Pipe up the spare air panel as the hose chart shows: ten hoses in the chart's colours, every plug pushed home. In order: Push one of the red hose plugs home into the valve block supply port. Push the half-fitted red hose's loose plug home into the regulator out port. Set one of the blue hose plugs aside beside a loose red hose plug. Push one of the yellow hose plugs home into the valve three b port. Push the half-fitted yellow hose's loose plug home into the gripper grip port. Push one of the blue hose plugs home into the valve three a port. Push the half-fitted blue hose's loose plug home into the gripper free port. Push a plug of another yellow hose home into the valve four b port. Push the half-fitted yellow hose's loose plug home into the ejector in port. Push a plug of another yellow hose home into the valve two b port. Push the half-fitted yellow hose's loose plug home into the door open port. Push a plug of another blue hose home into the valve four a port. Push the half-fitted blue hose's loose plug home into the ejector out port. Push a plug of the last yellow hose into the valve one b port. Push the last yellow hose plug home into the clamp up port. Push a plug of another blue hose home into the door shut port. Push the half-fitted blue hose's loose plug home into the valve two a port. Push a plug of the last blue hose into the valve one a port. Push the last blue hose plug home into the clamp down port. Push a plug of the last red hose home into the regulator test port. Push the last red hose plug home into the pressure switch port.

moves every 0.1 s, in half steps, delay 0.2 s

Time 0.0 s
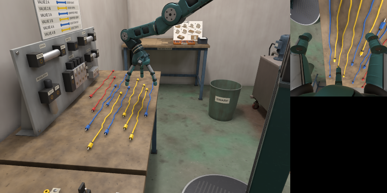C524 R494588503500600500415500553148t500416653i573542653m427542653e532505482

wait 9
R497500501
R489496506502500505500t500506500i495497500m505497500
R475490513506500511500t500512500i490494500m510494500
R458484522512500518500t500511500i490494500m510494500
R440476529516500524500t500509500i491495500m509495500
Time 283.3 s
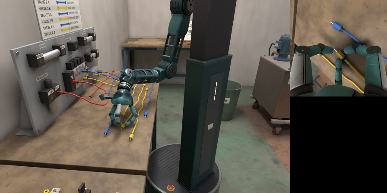C524 R471615434493587451512550586032t500476636i521512637m479512636e530578519

hold
hold
hold
R501498503495502502500
R503498503490506502500
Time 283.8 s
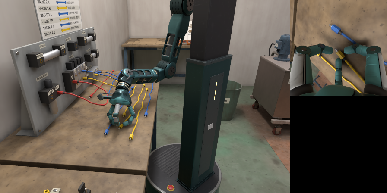C524 R470615434493587451512550586032t500476636i521512637m479512636e528578519

R506498507483510504500
R508500508479512504500
R506504507481512505500
R504508506485510505500
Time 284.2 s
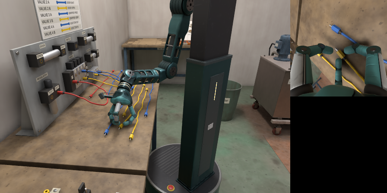C524 R470615435489583445515556581032t500476636i521512637m479512636e532579521

R502512505490506502500
R501510503496504500500
R500508500
R500508500500500500500
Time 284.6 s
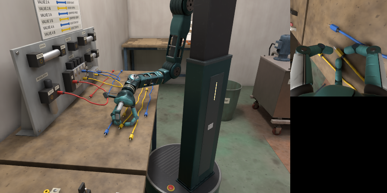C524 R471616436483575437519566573032t500476636i521512637m479512636e537581525

Rm500500501
hold
Rt500503504
hold
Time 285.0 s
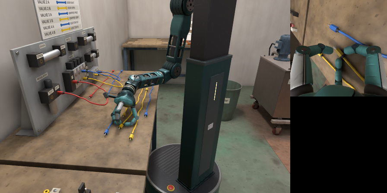C524 R471616436482575436520566572032t500476636i521512636m479512636e537581526

hold
Rt500503503
Rt500503503
Rt500503503
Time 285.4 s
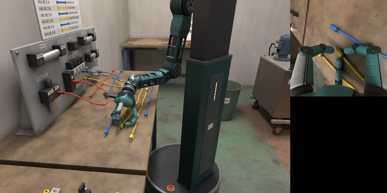C524 R471616436482575436520566572030t500479640i521512636m479512636e537581526

Rt500504502
hold
hold
hold
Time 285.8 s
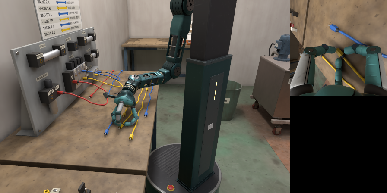C524 R471616436482575436520566572027t500483644i521512636m479512636e537581525

hold
Rt500507498i497498501m503498501
hold
Rt500507498
Rt500508497
Rt500509496
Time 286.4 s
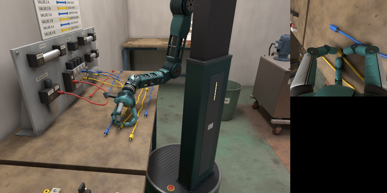C524 R471616436482575436520566572021t500487643i519511637m481511637e537581526

hold
Rt500509495
Rt500509495
hold
hold
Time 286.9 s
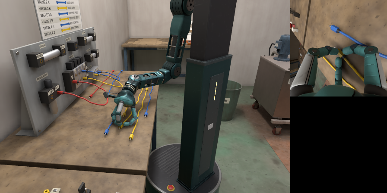C524 R471615436482574435519567572017t500491642i518510637m482510637e537581525

hold
hold
hold
hold
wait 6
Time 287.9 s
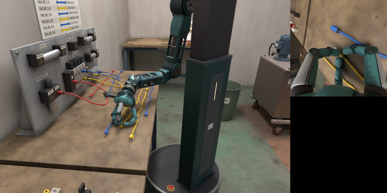C524 R471615436482574436519567572014t500495639i518510637m482510637e537581526

hold
hold
hold
hold
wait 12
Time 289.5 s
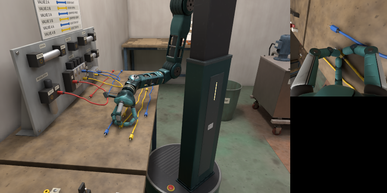C524 R471615436482574436519567572014t500496638i518510637m482510637e537581526

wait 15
Rt500502498i498499499m502499499
Ri495497499m505497499
Ri495497499
Ri495497500m500500499
Rt500501500i496497500m500500499
